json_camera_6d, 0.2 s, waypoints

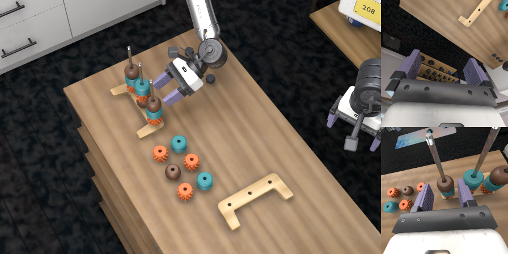R -75 -96 1696, -79 61 12, -50 -73 47, 53. L 359 7 1334, 0 53 85, -81 -49 31, 94. Camera 1516, 0 -53 -85
{"right": {"position": [-0.075, -0.096, 1.696], "rotation": [-0.369, -0.307, -0.877, -0.495, -0.733, 0.466], "gripper": 0.053}, "left": {"position": [0.359, 0.007, 1.334], "rotation": [-0.581, 0.688, -0.435, -0.814, -0.491, 0.309], "gripper": 0.094}}

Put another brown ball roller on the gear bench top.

{"right": {"position": [-0.107, -0.069, 1.705], "rotation": [-0.369, -0.308, -0.877, -0.495, -0.733, 0.466], "gripper": 0.053}, "left": {"position": [0.359, 0.007, 1.335], "rotation": [-0.581, 0.688, -0.435, -0.814, -0.491, 0.309], "gripper": 0.094}}
